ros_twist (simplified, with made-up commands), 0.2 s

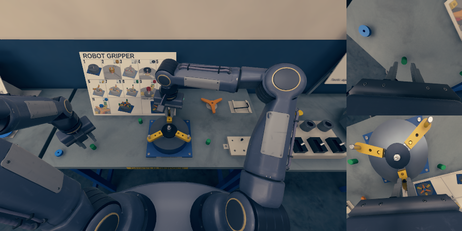R 442 16 101, 0 0 -100, 19 98 0, 13. L 326 353 60, 0 0 -100, 70 -71 0, 35. Base. Head 0 54. Camera 45 1 646, 58 0 -81, 0 -100 0

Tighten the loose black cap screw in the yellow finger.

right_twist: {linear: {x: -0.001, y: -0.003, z: -0.002}, angular: {x: 0.00, y: 0.00, z: 1.98}}
right_gripper: {position: 0.013}
left_twist: {linear: {x: 0.000, y: 0.000, z: 0.000}, angular: {x: 0.00, y: 0.00, z: 0.00}}
left_gripper: {position: 0.035}
cmd_vel: {linear: {x: 0.000, y: 0.000}, angular: {z: 0.00}}
head: {pan: 0.00, tilt: 0.00}
